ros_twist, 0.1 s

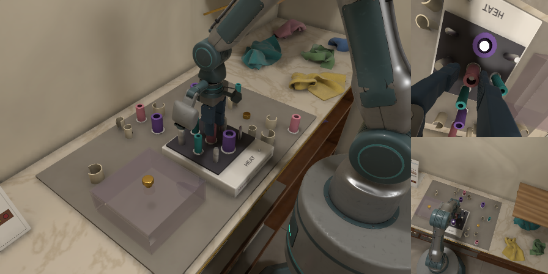R 453 -120 113, 0 1 -100, 25 97 1, 40. Camera 239 601 727, 23 -73 -65, -95 -31 1

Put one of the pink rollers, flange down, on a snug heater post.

twist: {linear: {x: 0.000, y: 0.000, z: 0.000}, angular: {x: 0.00, y: 0.00, z: 0.00}}
gripper: {position: 0.041}
